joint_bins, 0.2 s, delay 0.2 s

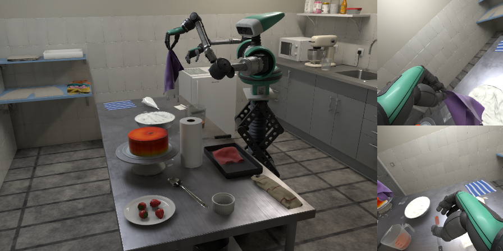R joints 41 104 -37 117 146 -39 12, 428 -267 1223, -1 80 -60, 100 3 2, 34, tips 15 22 125, 21 71 125, 4 71 125, -12 72 122, -27 74 110. L joints 86 40 -36 98 50 -102 34, 543 221 1370, 26 0 -97, -97 0 -26, 0, tips 15 -40 125, 21 -52 126, 4 -46 125, -13 -47 121, -28 -49 109. Torso joints 352. Base. Camera 335 2180 1594, 5 -94 -34, -100 -5 -1

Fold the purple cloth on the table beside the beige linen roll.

132 131 118 133 137 138 124 91 128 128 128 128 128 128 128 128 128 128 128 128 128 128 128 142 118 110 126 129 121 149 0 128 128 128 128 128 128 128 128 128 128 128 128 128 128 128 125 128 128 128
